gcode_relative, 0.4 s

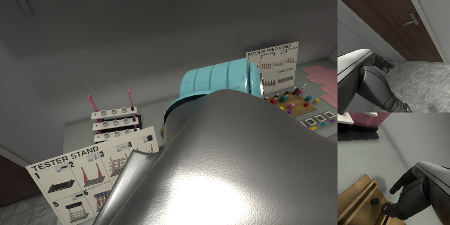R 190 -545 69, -15 -15 -98, 71 -71 0, 14, tips 15 26 124, 15 67 126, 7 43 74. L 443 236 552, 0 0 -100, -100 0 0, 96, tips 15 12 123, 21 -106 124, 4 -106 125. Base. Head -71 50. Camera 47 -73 750, 21 -61 -76, -95 -32 0

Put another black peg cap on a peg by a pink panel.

T1 G91 G1 X1.4 Y-1.0 Z-32.1 A0.0 B0.0 C0.0 S14.1
